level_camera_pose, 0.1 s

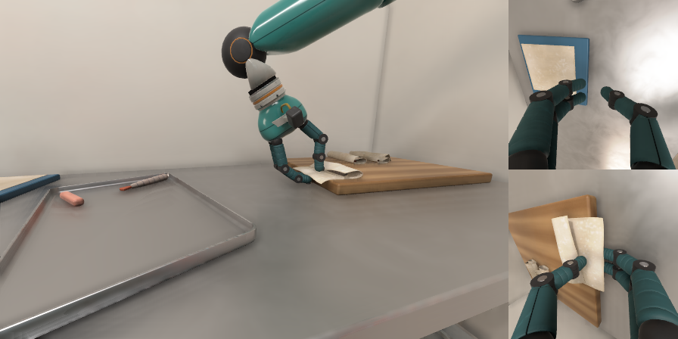R 109 81 380, 53 84 12, -82 55 -18, 19, tips 0 -18 146, 12 17 146, -12 18 147. L -420 21 204, -5 98 18, 29 19 -94, 21, tips 0 20 145, 12 -19 146, -12 -18 147. Base. Head -18 12. Camera 957, 0 21 98, 100 0 0
R527520345553584512418555482019t500500500i500500500m500500500 L395505301495598518529519406021t500500500i500500500m500500500 B500500500 E500500

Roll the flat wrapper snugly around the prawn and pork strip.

R528520345553584511418554482019 L395505301495598518529519406022
